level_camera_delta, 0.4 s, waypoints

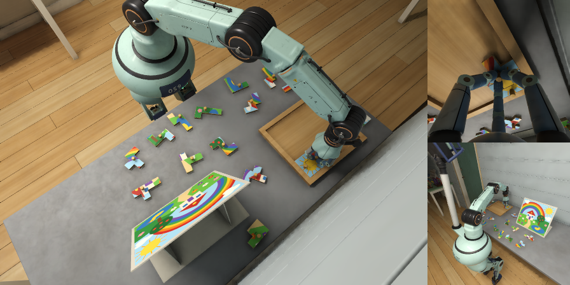R 348 897 357, -1 100 1, -47 0 -88, 8, tips 0 -12 146, 11 6 147, -10 5 147. Base. Camera 932, -2 91 42, 100 2 0

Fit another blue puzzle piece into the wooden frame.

R500500500500500500512t500492500i506503500m494504500 B500500500
